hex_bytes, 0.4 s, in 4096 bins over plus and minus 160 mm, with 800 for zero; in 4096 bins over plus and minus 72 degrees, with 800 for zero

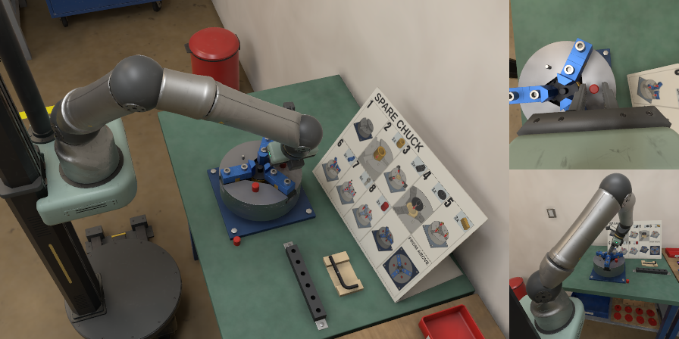R 88 1017 854, -13 90 42, 95 0 30, 29. Base. Camera 1140, 1 78 63, 100 -1 0

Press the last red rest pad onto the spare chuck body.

86A800724800800800BDA800800800
